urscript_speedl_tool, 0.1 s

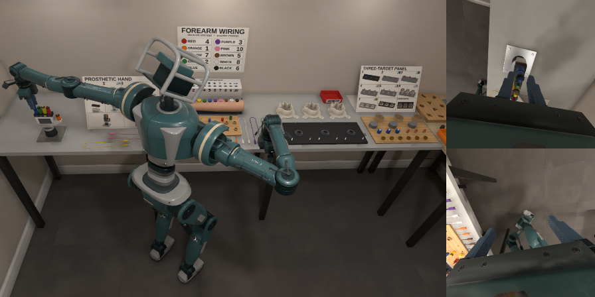R 266 1098 1065, 0 100 0, 15 0 -99, 110. L -923 1111 1375, 0 100 0, -8 0 100, 28. Base. Camera 2120, 4 71 71, 100 -6 0

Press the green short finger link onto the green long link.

speedl(in_tool([0.000, 0.000, 0.000, 0.00, 0.00, 0.00]), a=5) # right
rq_move(0) # right
speedl(in_tool([0.005, 0.009, -0.038, 0.00, 0.00, 0.00]), a=5) # left
rq_move(189) # left
set_base([0.000, 0.000, 0.00])
